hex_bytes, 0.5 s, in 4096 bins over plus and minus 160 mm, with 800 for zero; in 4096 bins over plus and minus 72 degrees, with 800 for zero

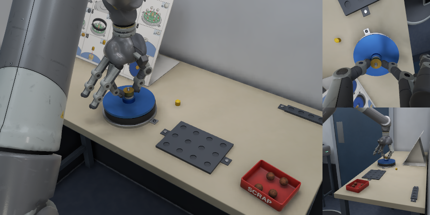R -96 619 885, -1 100 0, -86 -1 -52, 26, tips 0 -26 176, 30 118 163, 0 22 178, -30 118 163. Camera 701, 0 61 79, 100 0 0

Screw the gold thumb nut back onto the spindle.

7FC7EB8098087FFEA1EEB800800800800764868800800800800764868
